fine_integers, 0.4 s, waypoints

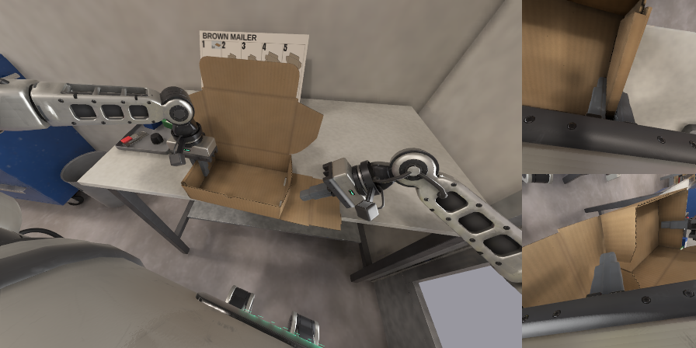R 374 3 910, -9 73 -68, -9 67 74, 0. L 377 309 877, 0 0 -100, -10 100 0, 9. Base. Head 20 50. Camera 113 26 1274, 61 22 -77, 34 -94 0
37368,252,91017,1845,-28255,-12432,0,37737,30916,87739,-1523,31359,-34,909,0,0,0,3473,8714

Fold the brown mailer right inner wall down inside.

34993,-6081,90953,-270,-28167,-14095,44,37758,30903,87784,-1539,31357,-22,448,0,0,2,3465,8714
